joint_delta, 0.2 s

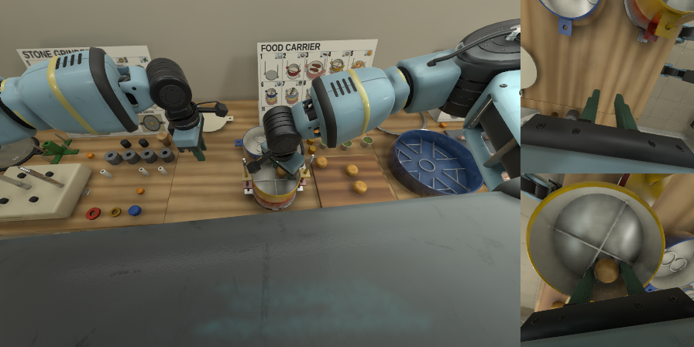R joints 116 23 -114 113 78 -76 -38, 420 -105 90, 12 -15 -98, 77 64 0, 48. L joints 110 33 -97 104 88 -83 -22, 470 133 147, 0 0 -100, -100 5 0, 27. Torso joints 457. Base. Head -6 60. Camera 149 -7 556, 49 -5 -87, -10 -99 0

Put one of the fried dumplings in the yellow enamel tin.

R506504504504506495498501 B500500500 E501500
